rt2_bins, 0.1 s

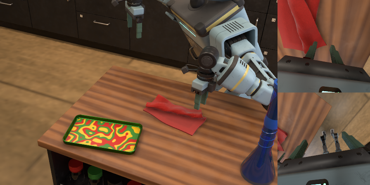R 459 20 206, 0 0 -100, 0 -100 0, 110. L 321 422 36, 7 3 -100, -86 -50 -7, 42. Camera 965 1403 891, -29 -76 -57, -94 35 1

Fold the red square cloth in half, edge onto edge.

0 128 128 128 128 128 128 0 128 129 126 128 128 124 164
